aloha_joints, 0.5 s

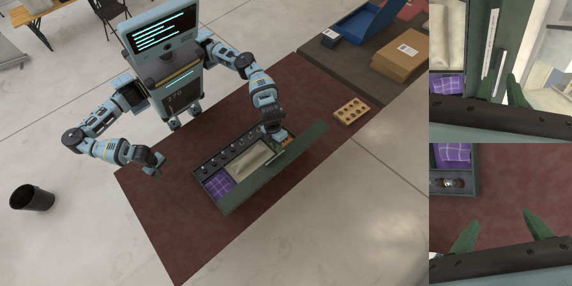R joints 125 75 -114 122 -88 73 32, 399 -341 1032, 15 13 -98, 26 -96 -8, 80. L joints 121 7 -106 38 99 -75 -59, 709 136 1176, 41 0 -91, 91 0 41, 23. Torso joints 494. Base. Camera 896 -270 2036, -41 21 -89, 60 79 -9
[2.105, 0.116, -1.852, 0.659, 1.734, -1.302, -1.037, 0.21, 2.176, 1.305, -1.991, 2.132, -1.541, 1.275, 0.552, 0.72, 0.494, 0.000, 0.000, 0.000]

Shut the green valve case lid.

[2.066, 0.078, -1.847, 0.583, 1.724, -1.284, -1.067, 0.21, 2.176, 1.306, -1.991, 2.132, -1.541, 1.275, 0.552, 0.72, 0.494, 0.000, 0.000, 0.000]
